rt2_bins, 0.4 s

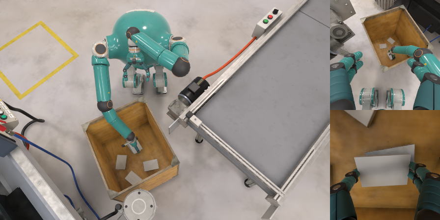R 586 -104 73, 0 0 -100, -85 -53 0, 104, tips 0 -64 146, 12 57 147, -12 57 147. L 398 -1 741, 61 0 -79, 0 -100 0, 100, tips 0 59 145, 12 -57 147, -12 -58 147. Camera 1094 176 1861, -41 -2 -91, 1 100 -3

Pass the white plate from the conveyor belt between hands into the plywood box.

0 128 128 121 128 128 128 75 128 128 128 128 128 128 128 128 128 128 128 128 128 128 128 52 128 128 128 128 128 128 128 128 128
